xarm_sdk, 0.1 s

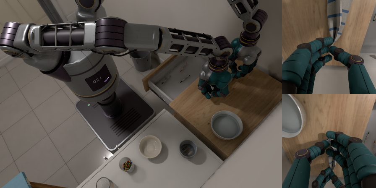R 677 418 218, 7 3 -100, -100 0 -7, 0, tips 0 -13 232, 37 2 232, 0 15 237, -37 -2 231. L 680 621 216, 4 0 -100, -100 0 -4, 0, tips 0 15 232, 37 1 232, 0 -13 237, -37 1 232. Camera 924 -135 1220, -46 22 -86, 65 74 -15
right.set_servo_cartesian([677.2, 418.1, 217.7, -176.0, 1.9, -90.0])
right.set_gripper_position(0)
right.move_thumb(0.0, -12.9, 232.1)
right.move_index(36.8, 2.1, 232.2)
right.move_middle(0.0, 14.7, 237.0)
right.move_ring(-36.8, -1.7, 231.5)
left.set_servo_cartesian([680.2, 621.2, 215.8, -177.5, 0.2, -90.1])
left.set_gripper_position(0)
left.move_thumb(0.0, 14.6, 231.9)
left.move_index(36.8, 1.2, 231.7)
left.move_middle(0.0, -13.3, 237.0)
left.move_ring(-36.8, 1.0, 231.5)

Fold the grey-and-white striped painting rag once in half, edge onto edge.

right.set_servo_cartesian([663.5, 420.0, 246.7, -177.2, 1.9, -90.1])
right.move_thumb(0.0, 0.5, 225.9)
right.move_index(36.9, 1.7, 232.0)
right.move_middle(0.0, -0.4, 231.3)
right.move_ring(-36.9, -2.0, 231.3)
left.set_servo_cartesian([665.6, 619.6, 244.7, -177.9, 0.0, -90.1])
left.move_thumb(0.0, 1.2, 225.9)
left.move_index(36.9, 1.0, 231.7)
left.move_middle(0.0, 0.3, 231.8)
left.move_ring(-36.9, 1.2, 231.6)
